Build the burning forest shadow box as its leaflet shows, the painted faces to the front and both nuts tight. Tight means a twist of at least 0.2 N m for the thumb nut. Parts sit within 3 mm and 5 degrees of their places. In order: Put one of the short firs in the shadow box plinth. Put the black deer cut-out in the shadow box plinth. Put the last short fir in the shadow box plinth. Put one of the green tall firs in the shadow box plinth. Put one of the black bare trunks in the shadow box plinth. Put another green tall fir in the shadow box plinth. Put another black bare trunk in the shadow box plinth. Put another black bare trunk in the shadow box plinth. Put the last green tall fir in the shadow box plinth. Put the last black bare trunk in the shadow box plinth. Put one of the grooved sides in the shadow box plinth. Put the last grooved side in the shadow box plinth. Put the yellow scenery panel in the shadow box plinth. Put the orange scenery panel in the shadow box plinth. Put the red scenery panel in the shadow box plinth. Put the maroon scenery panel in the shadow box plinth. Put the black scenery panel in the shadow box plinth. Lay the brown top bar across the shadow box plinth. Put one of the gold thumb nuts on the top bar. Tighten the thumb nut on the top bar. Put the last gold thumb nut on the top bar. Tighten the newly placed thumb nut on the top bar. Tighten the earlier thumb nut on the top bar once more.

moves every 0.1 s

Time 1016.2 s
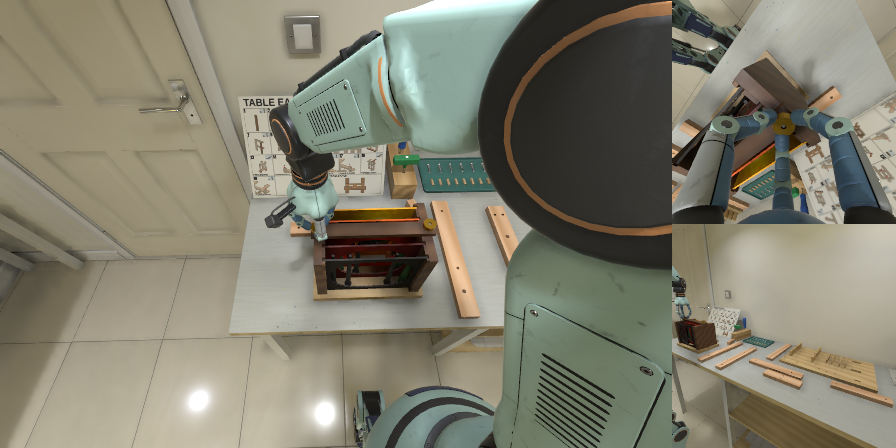C557 R490628331501600499471501596021t500482646i515509646m481509647e532516274

hold
R500500500t500502499i496499498m504498498
Rt500499500i499500500m500499500
Rt500498500i502501500m498501500
Rt500496500i504503500m497502500
Rt500495500i506504500m496503500
Rt500495500m498503500
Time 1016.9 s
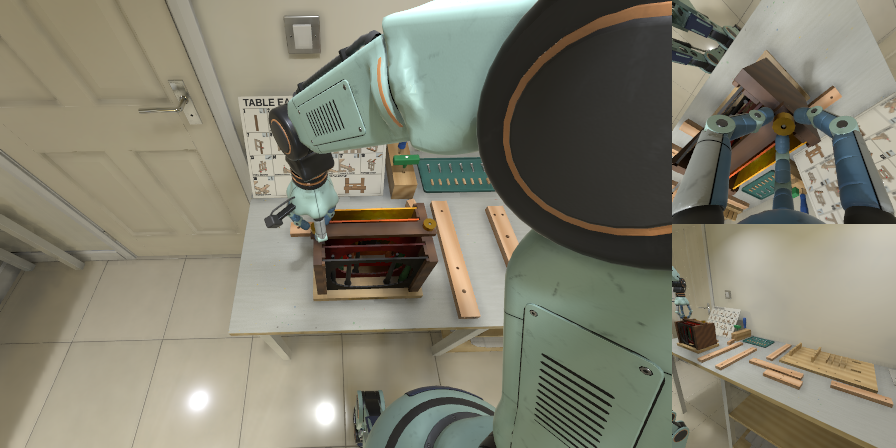C557 R490628331501600499471502596029t500478646i518511647m478510647e532516274

Rm500502500
hold
Ri501500500
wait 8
R500500500500493500500
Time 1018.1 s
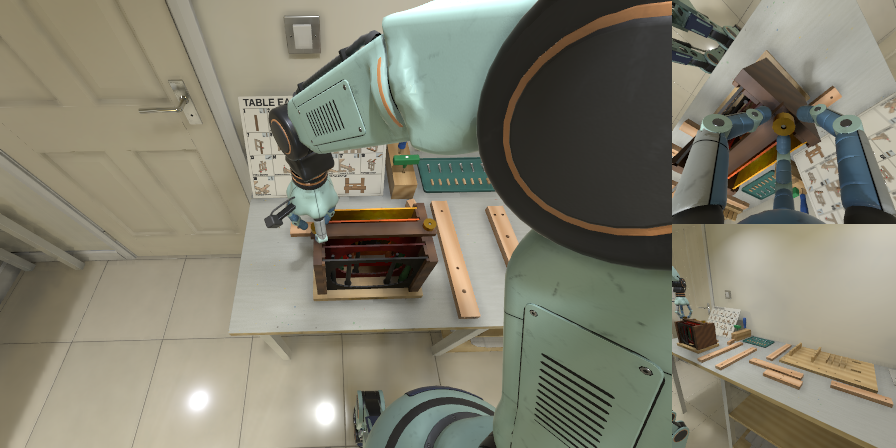C557 R490628331501600499470502595034t500475646i522513647m478512647e532516274

R501500501500481500500
R501500501500472501500
R500500501500469501500
R500500500500469500500
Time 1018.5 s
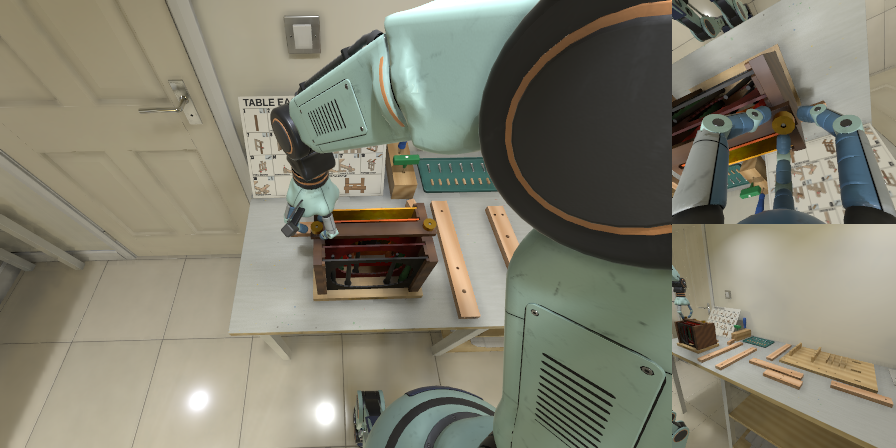C557 R490628332500600499439501579034t500475646i522513647m478512647e532516274

R499500500500469500500
R499500500500476500500
R500500500500489500500
hold
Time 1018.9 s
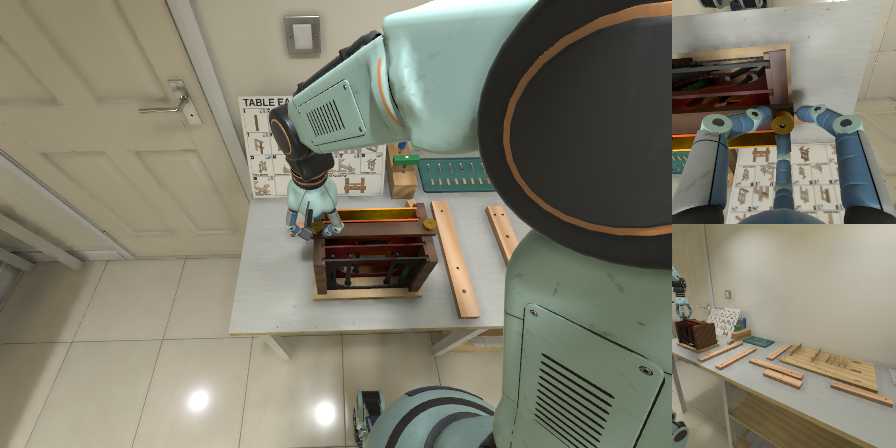C557 R490628332501600499416501554034t500475646i522513647m478512647e532516274

hold
hold
R500500501
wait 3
Rt500504500i495497500m505498500
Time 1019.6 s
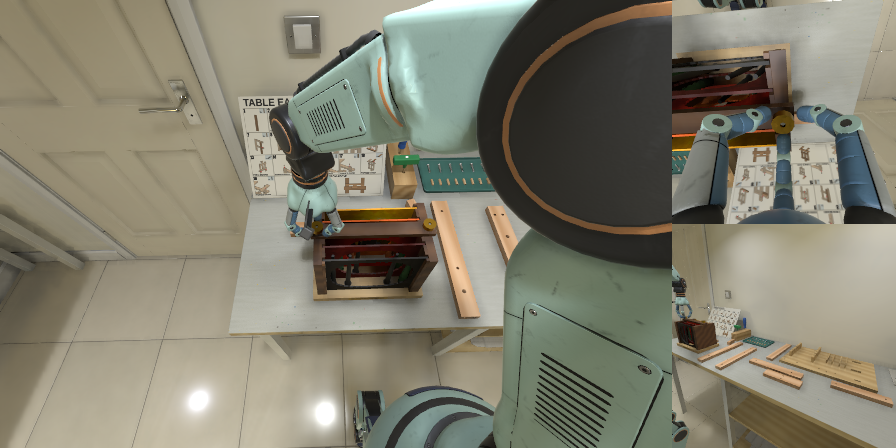C557 R490628332501600499416501555034t500475646i522513647m478512647e532516274

hold
Rt500504500i495497500m505498500
Rt500504501i495497500m505497500
Rt500499500i495497500m505497500
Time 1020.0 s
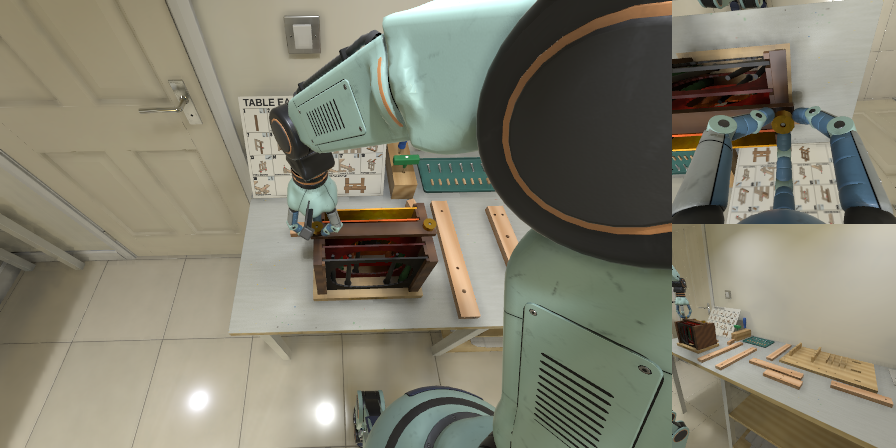C557 R490628332501600499416501555024t500479647i517510647m484510647e532516274

Rt500499500i499500500m505497500
Rt500504498i495497497m504498498
Rt500508497i491495495m508496495
Rt500507498i493496496m506497496
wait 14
R500500500500502500500
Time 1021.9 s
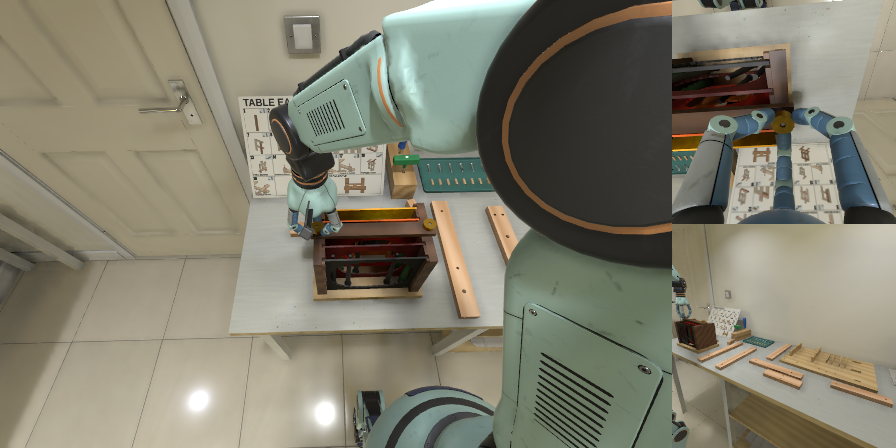C557 R490628332501600499416501555022t500480647i516510647m485509647e532516274

R500500500500507500500
R500500500500510500500
R500500500500510500500
R500500500500511500500
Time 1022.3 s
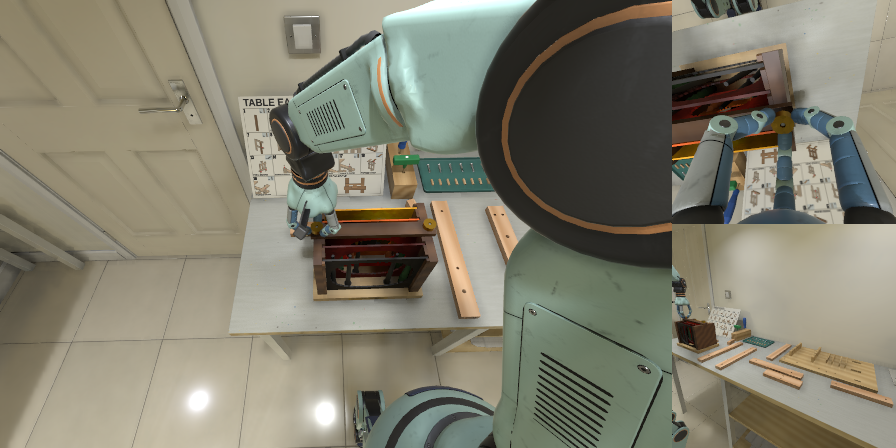C557 R490628332501600499424501564022t500480647i517509647m485510646e532516274

R500500500500511500500
R500500500500511500500i492498497m504494497
R500499500500511500500
R500499500500511500500
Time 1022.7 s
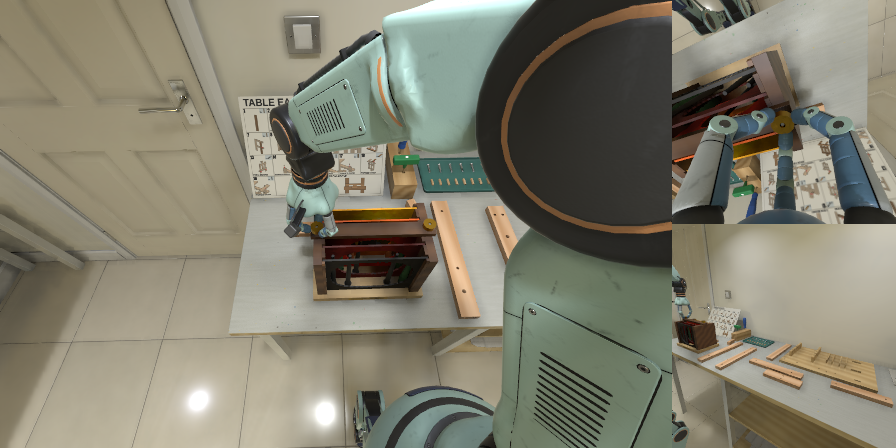C557 R490628332501600499435501576021t500480647i515509646m486511646e532516274

R501500500500511500500t500506497m504492497
R501500499500511500500t500507497i492497497
R500500499500511500500t500508497m505491496
R500500499500509500500t500507497i491497496m505490496
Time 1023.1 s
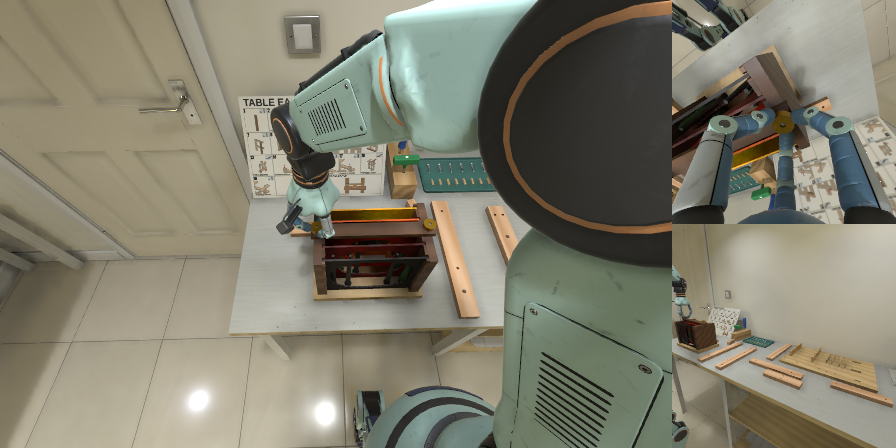C557 R491628332500600499447501585021t500480646i515508646m486511646e532516274

R500500500500506500500m504489496
R500500500500499500500
hold
hold
